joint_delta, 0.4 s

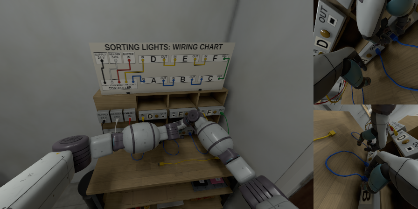R joints 57 24 -32 73 72 -72 -78, 829 -126 59, 34 7 -94, -1 100 7, 15, tips 21 34 153, 23 83 155, 9 55 89. L joints 80 18 -87 87 23 -101 77, 752 19 62, -1 39 -92, -96 -27 -10, 14, tips 22 -34 153, 23 -82 155, 9 -54 93. Torso joints 540. Base. Head 0 29. Camera 157 0 695, 88 0 -48, 0 -100 0

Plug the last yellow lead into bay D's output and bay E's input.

R500501500503500499503497t500501500i500498500m500500503 L499501500505499496502497t500498500i500502500m500500499 B500500500
